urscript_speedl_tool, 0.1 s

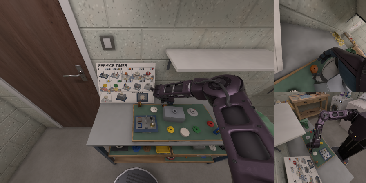R 203 526 411, 0 100 0, 89 0 45, 39, tips 12 13 105, 20 65 105, 5 65 105, -8 34 56, -18 33 50. Base. Camera 574, 0 70 72, 100 0 0

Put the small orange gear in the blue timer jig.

speedl(in_tool([0.000, -0.001, 0.066, 0.00, 0.00, 0.00]), a=5)
rq_move(122)
set_thumb([0.000, 0.000, 0.000])
set_index([0.000, 0.000, 0.000])
set_middle([0.000, 0.000, 0.000])
set_ring([0.000, 0.000, 0.000])
set_little([0.000, 0.000, 0.000])
set_base([0.000, 0.000, 0.00])
